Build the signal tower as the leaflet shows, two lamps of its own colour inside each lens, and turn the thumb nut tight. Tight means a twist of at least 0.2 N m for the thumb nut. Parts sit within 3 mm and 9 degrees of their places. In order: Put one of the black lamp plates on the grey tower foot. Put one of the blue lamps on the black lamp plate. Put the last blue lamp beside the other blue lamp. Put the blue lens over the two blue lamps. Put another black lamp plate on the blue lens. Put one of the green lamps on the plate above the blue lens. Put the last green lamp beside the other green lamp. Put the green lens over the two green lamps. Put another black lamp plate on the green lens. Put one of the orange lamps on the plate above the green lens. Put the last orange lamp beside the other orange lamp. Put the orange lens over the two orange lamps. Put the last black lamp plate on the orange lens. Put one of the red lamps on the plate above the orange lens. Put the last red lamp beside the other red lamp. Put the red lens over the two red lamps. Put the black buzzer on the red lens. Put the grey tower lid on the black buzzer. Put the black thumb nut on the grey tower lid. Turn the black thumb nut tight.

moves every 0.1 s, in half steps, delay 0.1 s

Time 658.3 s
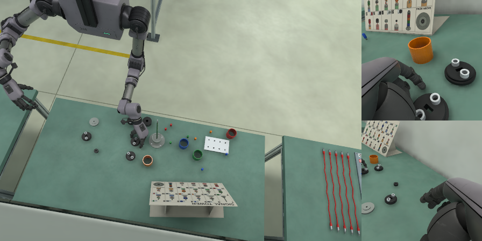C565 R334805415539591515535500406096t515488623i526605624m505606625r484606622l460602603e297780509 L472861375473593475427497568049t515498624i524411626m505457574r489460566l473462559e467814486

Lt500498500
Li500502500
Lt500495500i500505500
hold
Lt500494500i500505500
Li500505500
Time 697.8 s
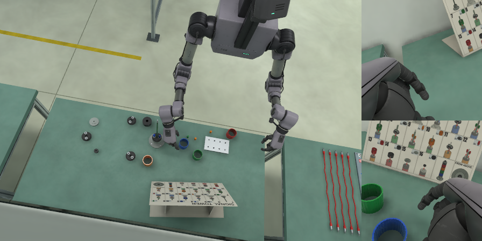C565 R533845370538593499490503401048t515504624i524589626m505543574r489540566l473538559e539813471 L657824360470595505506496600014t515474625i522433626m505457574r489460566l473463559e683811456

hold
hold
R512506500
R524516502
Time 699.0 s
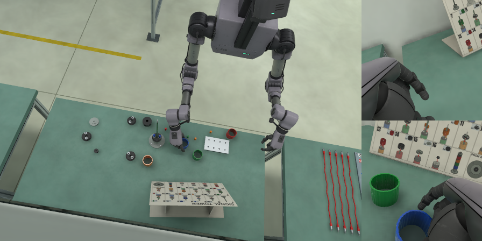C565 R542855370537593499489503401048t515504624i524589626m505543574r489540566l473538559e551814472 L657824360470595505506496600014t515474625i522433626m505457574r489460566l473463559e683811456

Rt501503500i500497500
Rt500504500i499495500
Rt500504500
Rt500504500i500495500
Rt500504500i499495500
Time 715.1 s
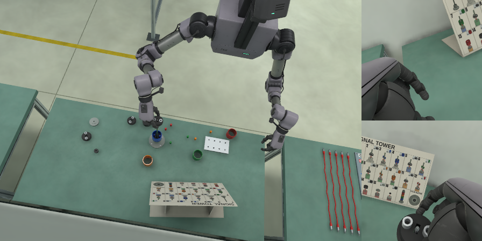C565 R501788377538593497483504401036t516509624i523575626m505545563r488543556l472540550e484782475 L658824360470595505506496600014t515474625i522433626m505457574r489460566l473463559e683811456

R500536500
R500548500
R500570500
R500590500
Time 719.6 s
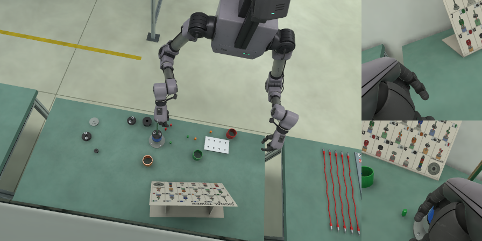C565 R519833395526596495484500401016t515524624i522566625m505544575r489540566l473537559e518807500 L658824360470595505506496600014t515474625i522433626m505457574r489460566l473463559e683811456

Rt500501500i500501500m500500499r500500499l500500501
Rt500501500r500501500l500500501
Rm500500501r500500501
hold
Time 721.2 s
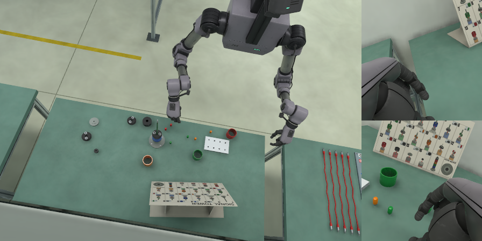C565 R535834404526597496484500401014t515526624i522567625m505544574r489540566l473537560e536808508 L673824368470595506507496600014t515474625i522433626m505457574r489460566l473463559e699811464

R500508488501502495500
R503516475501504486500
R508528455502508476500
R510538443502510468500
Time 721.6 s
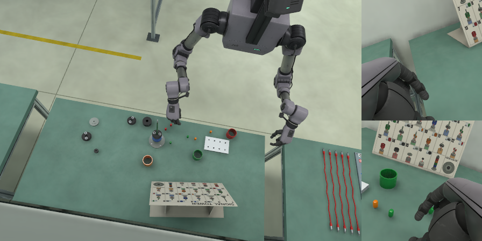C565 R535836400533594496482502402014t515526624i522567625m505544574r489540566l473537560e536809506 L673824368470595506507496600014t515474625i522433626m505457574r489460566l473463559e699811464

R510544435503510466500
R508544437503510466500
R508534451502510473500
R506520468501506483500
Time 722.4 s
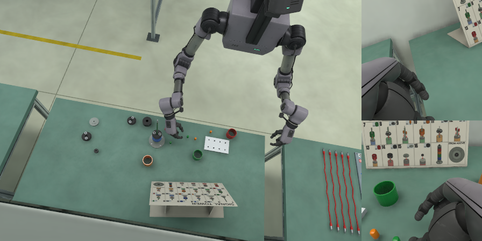C565 R539847384559580494474511404014t515526624i522567625m505544574r489540566l473537560e539810489 L673824368470595506507496600014t515474625i522433626m505457574r489460566l473463559e699811464

R500500500500500500500
R500500500
R507504500
R519514500
R536528502
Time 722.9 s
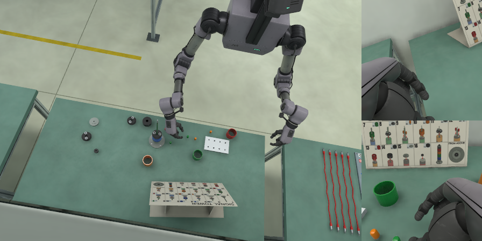C565 R539847384559580494474511404014t515526624i522567625m505544574r489540566l473537560e539810489 L673824368470595506507496600014t515474625i522433626m505457574r489460566l473463559e699811464

R549542500
R547548500
R528542500
R509526499
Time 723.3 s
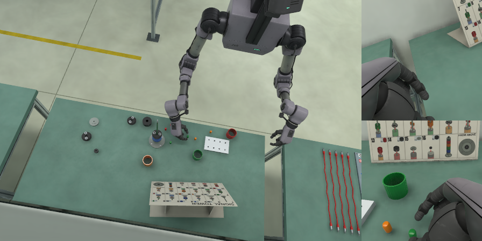C565 R548855384559580494474512404014t515526624i522567625m505544574r489540566l473537560e549813489 L673824368470595506507496600014t515474625i522433626m505457574r489460566l473463559e699811464

hold
R500502500
hold
hold
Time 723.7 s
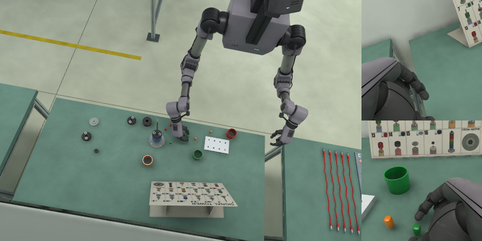C565 R550859384559580494474511404014t515526624i522567625m505544574r489540566l473537560e551813488 L673824368470595506507496600014t515474625i522433626m505457574r489460566l473463559e699811464

Rt500503500i500497500
Rt500505500i500496500
Ri500496500
Rt500504500i500496500
Rt500503500i500496500
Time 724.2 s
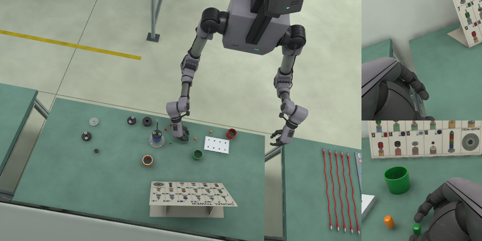C565 R550858384559580494474511404008t515530624i522563625m505544574r489540566l473537560e551813488 L673824368470595506507496600014t515474625i522433626m505457574r489460566l473463559e699811464

Rt500503500i500495500
Rt500503500i500495500
Rt500504500i500495500
Rt500501499i500498499
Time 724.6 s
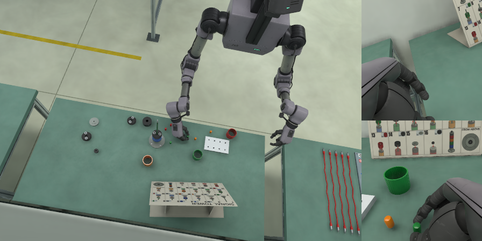C565 R550858384559580494474511404003t515533624i521558626m505544574r489540566l473537560e551813488 L673824368470595506507496600014t515474625i522433626m505457574r489460566l473463559e699811464

Rt500504499i500496498m500500498r500500498l500500498
R500490500m500500497r500500497
R500470500t501506499i500495499m500500497r500500497l500500497
R492444502m500500497r500500497
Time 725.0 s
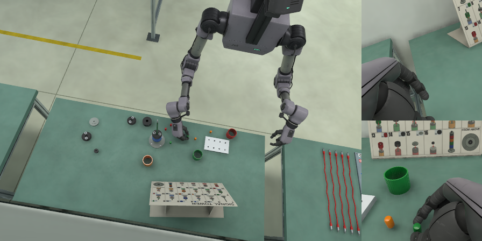C565 R550857384559580494474511404002t515534624i521557625m505544572r489540564l473537558e551813489 L673824368470595506507496600014t515474625i522433626m505457574r489460566l473463559e699811464

R479416504t501505499m500500497r500501498l500501498
R462402507500502500500r500501498
R449402508
R441404510502502499500
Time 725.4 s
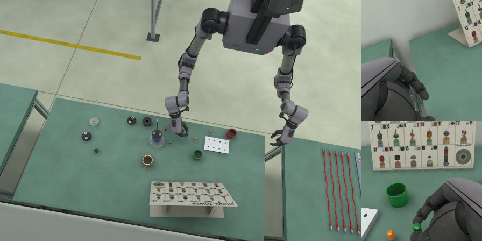C565 R545842385559581493473511404001t515534624i521557626m505544569r489541561l473538556e544812490 L673824368470595506507496600014t515474625i522433626m505457574r489460566l473463559e699811464

R439404511
R439404511499502498500
R439404511499502498500
R439404511500502500500
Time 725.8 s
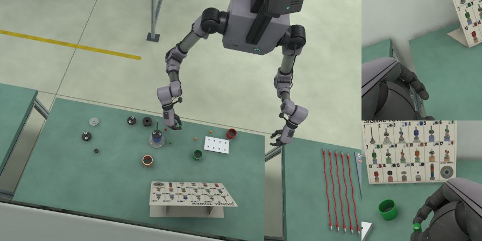C565 R533821387559581492472511405001t515534624i521557626m505544569r488541561l473538556e522802493 L673824368470595506507496600014t515474625i522433626m505457574r489460566l473463559e699811464

R438404510500504500500
R439404511
R439406511501502497500
R437408503499504498500
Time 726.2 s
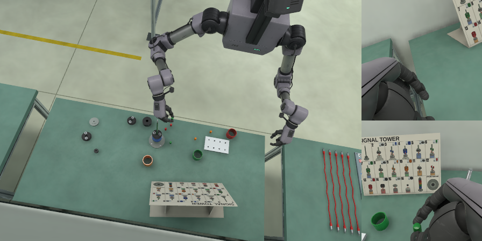C565 R520800389558581491470511405001t515534624i521557626m505544569r488541561l473538556e497780498 L673824368470595506507496600014t515474625i522433626m505457574r489460566l473463559e699811464

R430412493500504500500
R427424476500504500500
R422438456500506500500
R436460448
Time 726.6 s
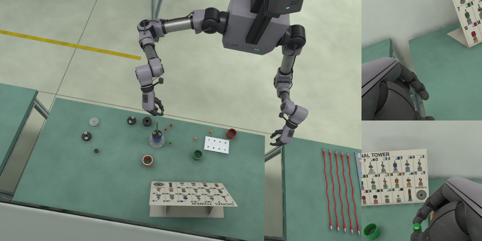C565 R503780387558581489466511407001t515534624i521557626m505544569r488541561l473538556e487761493 L673825368470595506507496600014t515474625i522433626m505457574r489460566l473463559e699811464

R453480454500502500500
R474494469
R490502487
hold
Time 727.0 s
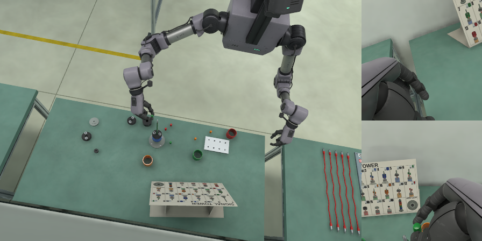C565 R494776379559580488465512407001t515534624i521557626m505544569r488541561l473538556e491768481 L673824368470595506507496600014t515474625i522433626m505457574r489460566l473463559e699811464

hold
hold
hold
R520500498
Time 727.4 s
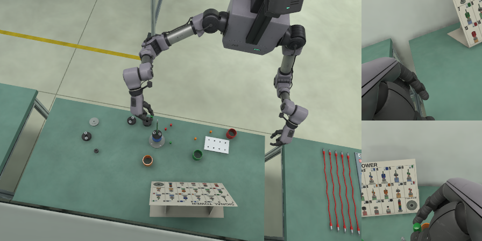C565 R494776378558580488465512407001t515534624i521557626m505544569r488541561l473538556e492769481 L673824368470595506507496600014t515474625i522433626m505457574r489460566l473463559e699811464

R539500495
R552508494
R555520495502500499500
R536550497
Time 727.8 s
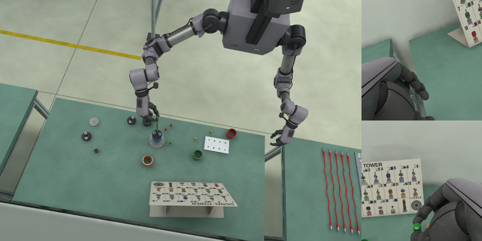C565 R504778377558580488465512407001t515534624i521557626m505544569r488541561l473538556e495774479 L673824368470595506507496600014t515474625i522433626m505457574r489460566l473463559e699811464

R512576497
R500598500
R500606500
R501612502
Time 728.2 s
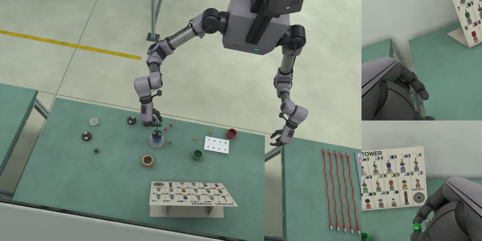C565 R505794377559580489465512407001t515534624i521557626m505544569r488541561l473538556e499781481 L673824368470595506507496600014t515474625i522433626m505457574r489460566l473463559e699811464

R500612500t502505499m500500499l500500499
R500600500
R500586500
R500566500
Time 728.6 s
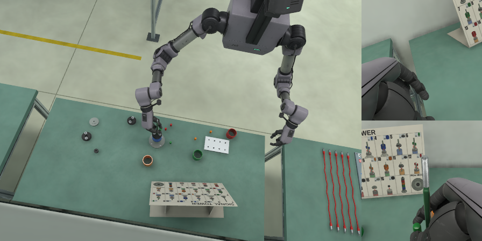C565 R505819377559580489465512407001t515534625i521557626m505544568r488541561l473538555e509792483 L673824368470595506507496600014t515474625i522433626m505457574r489460566l473463559e699811464

R500544500
R500520500
R498506501
hold
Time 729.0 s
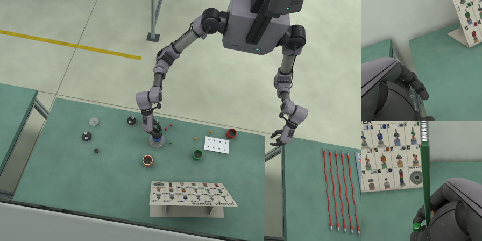C565 R505825377558580488465512407001t516534625i521557626m505544568r488541561l473538555e511794483 L673824368470595506507496600014t515474625i522433626m505457574r489460566l473463559e699811464

R500500500
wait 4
R502500499
hold
hold
hold
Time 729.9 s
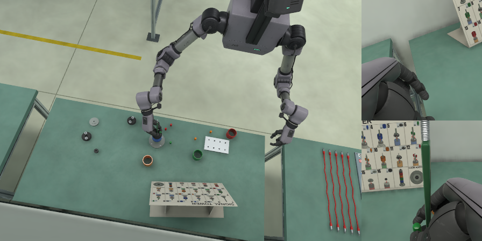C565 R505825377558580488465512407001t516534625i521557626m505544568r488541561l473538555e512794483 L673824368470595506507496600014t515474625i522433626m505457574r489460566l473463559e699811464

R500506500
R500514500
R498518501
R498516501
hold
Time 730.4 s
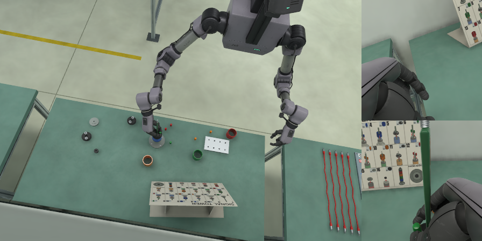C565 R505828377559580488465512407001t516534625i521557626m505544568r488541561l473538555e513795483 L673824368470595506507496600014t515474625i522433626m505457574r489460566l473463559e699811464

hold
R500502500
hold
hold
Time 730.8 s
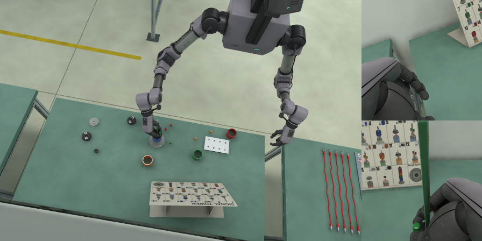C565 R505828377558580488465512407001t516534625i521557626m505544568r488541561l473538555e513795483 L673824368470595506507496600014t515474625i522433626m505457574r489460566l473463559e699811464

Rt501504499i500496499
R500500500t500501500i500499500
Rt500499500i500501500
hold
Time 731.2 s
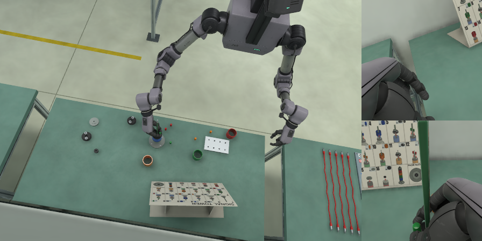C565 R505828377558580488465512407002t516533625i521558626m505544568r488541561l473538555e513795483 L673824368470595506507496600014t515474625i522433626m505457574r489460566l473463559e699811464

R501500502t500499500i500501500
R498496501t500499500i500501500
R487488501t500497500i500503500
R469478503t500494500i501507500m500500502r500500502l500500501
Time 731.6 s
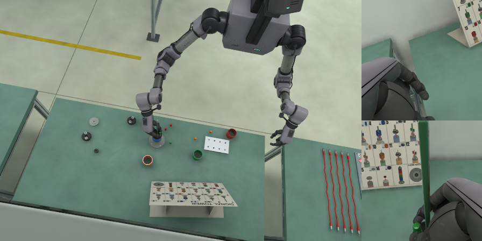C565 R505828377559580488465512407004t516532625i521559626m505544568r488541561l473538555e512794483 L673824368470595506507496600014t515474625i522433626m505457574r489460566l473463559e699811464

R449470508500502500500t500493500i501508500m500500504r500499503l500499503
R437464515500506500500t500496500m500500505r500499504l500499504
R458472530502516503500
R492486549506526506500t499500500m500500502r500500502
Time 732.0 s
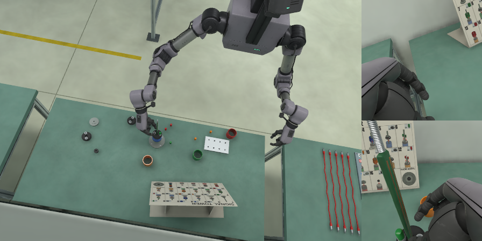C565 R495822379558580487463512408014t516526625i522567626m505544572r489540564l473537558e505788484 L673824368470595506507496600014t515474625i522433626m505457574r489460566l473463559e699811464

R522496559507530508500l500500501
R531496563508534509500m500500501
R530496561505534509500
R532496560505534509500
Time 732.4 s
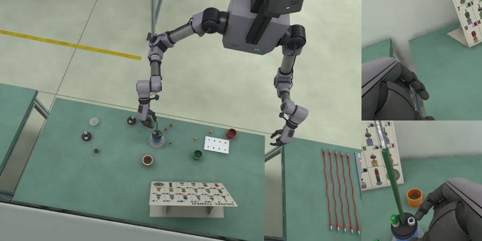C565 R497820392548585478440513421015t515525625i522567626m505543574r489540566l473537559e499781507 L673824368470595506507496600014t515474625i522433626m505457574r489460566l473463559e699811464

R533504550507534508500
R533510536507536508500
R532520518507536508500
R534530503507536508500
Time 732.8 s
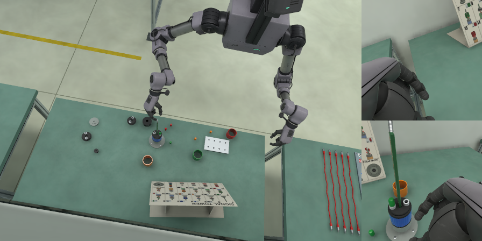C565 R503820401537588472423512437015t515525625i522567626m505544574r489540566l473537559e504785513 L673825368470595506507496600014t515474625i522433626m505457574r489460566l473463559e699811464

R538544482507536508500
R540554466508536509500
R542562453510536508500
R543564448510534508500
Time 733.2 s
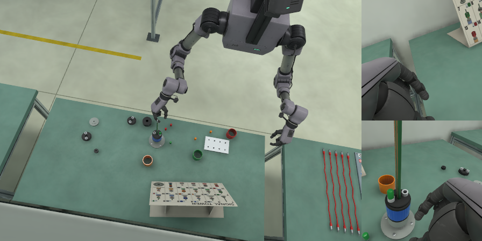C565 R510830397521592467407508464015t515525625i522567626m505544574r489540566l473537559e545812496 L673824368470595506507496600014t515474625i522433626m505457574r489460566l473463559e699811464

R544566445508534509500
R543560448508532509500
R535548458507526508500
R523530472503516505500
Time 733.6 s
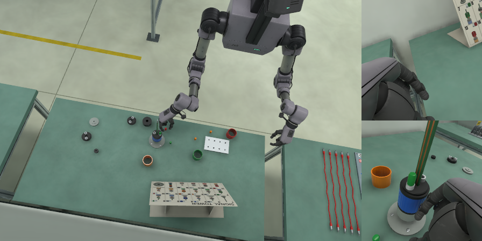C565 R517842388509595468401504486015t515525625i522567626m505544574r489540566l473537559e564814483 L673824368470595506507496600014t515474625i522433626m505457574r489460566l473463559e699811464

R511516487501508502500
hold
hold
hold
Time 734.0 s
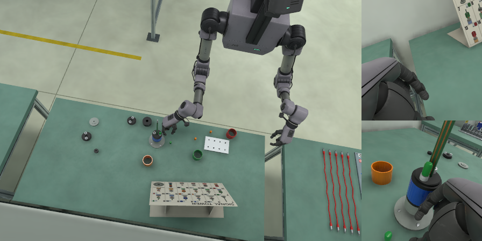C565 R520846385504595469400502493015t515525625i522567626m505544574r489540566l473537559e569813478 L673824368470595506507496600014t515474625i522433626m505457574r489460566l473463559e699811464

R504510488
R508522474
R513536459
R516546453
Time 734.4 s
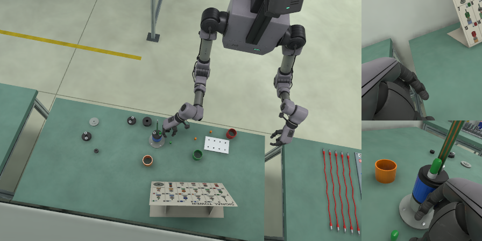C565 R521849381504595469400502493015t515525625i522567626m505544574r489540566l473537559e570813475 L673824368470595506507496600014t515474625i522433626m505457574r489460566l473463559e699811464

R511542465
R506534482
R502518496
hold
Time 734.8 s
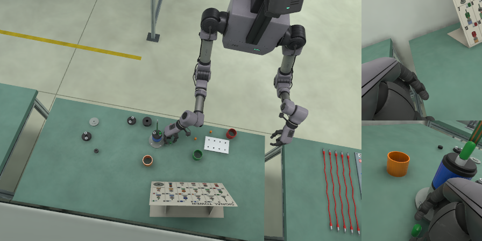C565 R523858375504595470400502493015t515525625i522567626m505544574r489540566l473537559e570811469 L673824368470595506507496600014t515474625i522433626m505457574r489460566l473463559e699811464

hold
R500500500
hold
hold
R498500501
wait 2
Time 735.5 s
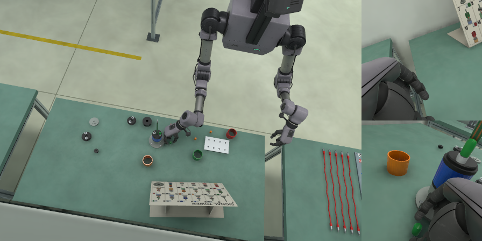C565 R523858375504595469400502493015t515525625i522567626m505544574r489540566l473537559e570811469 L673824368470595506507496600014t515474625i522433626m505457574r489460566l473463559e699811464

hold
Rt500505500i499495500
Rt500507500i499493500
Ri499493500
Rt500506499i499493499
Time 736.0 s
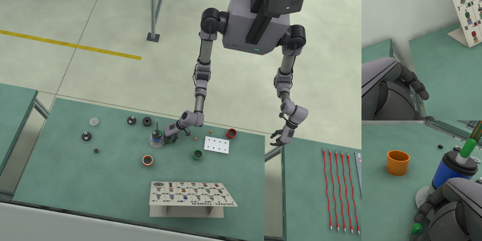C565 R523858375504595469400502493006t515531625i522561626m505544574r489540566l473537559e570811470 L673824368470595506507496600014t515474625i522433626m505457574r489460566l473463559e699811464

Rt500506499i499493499
Rt500505500i499494500
Rt501502499i500497499
Rt501504499i499496498m500500498r500500498l500501498
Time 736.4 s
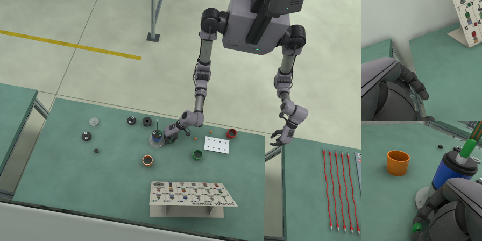C565 R523858375504595469400502493002t514534625i521557627m505544574r489540566l473537559e570811469 L673824368470595506507496600014t515474625i522433626m505457574r489460566l473463559e699811464

R501492502m500500497r500500497l500500497
R500474500t501507498i499493498m500500497r500500497
R501454513500498500500m500500497r500500497l500500498
R504440537500494500500
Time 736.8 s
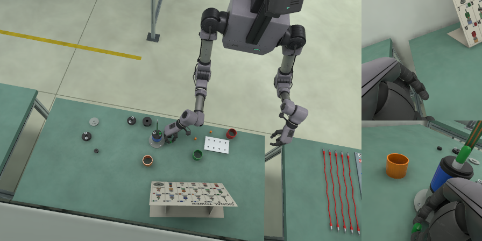C565 R523854375504595469400502493001t514534624i521557626m505544571r489540563l473537557e571811470 L673824368470595506507496600014t515474625i522433626m505457574r489460566l473463559e699811464

R505446567502488499500
R506458590500482500500
R492460591500474500500
R472446580500468500500
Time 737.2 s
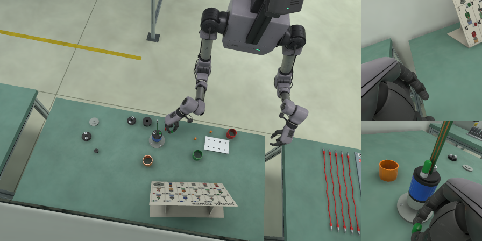C565 R524843390508595470402502483001t514534624i521557626m505544569r489540561l473538556e573814482 L673824368470595506507496600014t515474625i522433626m505457574r489460566l473463559e699811464

R448428550500464500500
R433418520500464500500
R425416499500464500500
R422416491500462500500
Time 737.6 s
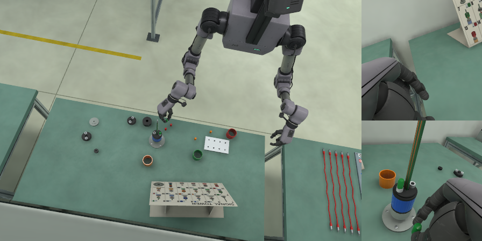C565 R511826399516595473411502455001t514534624i521557626m505544569r489540561l473538556e543812498 L673824368470595506507496600014t515474625i522433626m505457574r489460566l473463559e699811464

R424426483502462499500
R426442470502462499500
R433470452500464500500
R442504435499464498500
